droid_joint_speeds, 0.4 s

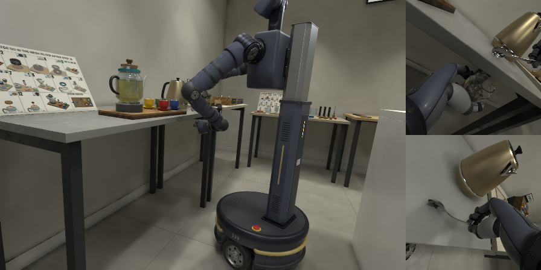R joints 85 6 -104 102 40 -94 91, 509 31 860, 12 -26 -96, 99 8 10, 0, tips 13 42 124, 23 52 124, 5 54 125, -10 43 56, -22 42 51. L joints 35 41 -109 105 122 79 20, 420 105 720, 67 -70 -26, -72 -69 0, 56, tips 15 -11 125, 24 -82 125, 7 -83 126, -10 -43 56, -22 -41 51. Torso joints 649. Base. Camera -559 1161 931, 67 -72 -19, -72 -69 7

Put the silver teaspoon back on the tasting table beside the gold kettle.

[0.03, 0.27, -0.01, 0.18, -0.04, 0.55, -0.47, 1.00, 0.000, 0.000, 0.000, 0.000, 0.000, 0.000, 0.000, 0.000, 0.000, 0.000, 0.000, 0.000, 0.000, 0.000, 0.000, 0.00, 0.00, 0.00, 0.00, 0.00, 0.00, 0.00, 0.57, 0.000, 0.000, 0.000, 0.000, 0.000, 0.000, 0.000, 0.000, 0.000, 0.000, 0.000, 0.000, 0.000, 0.000, 0.000, 0.000, 0.000, 0.000, 0.000]
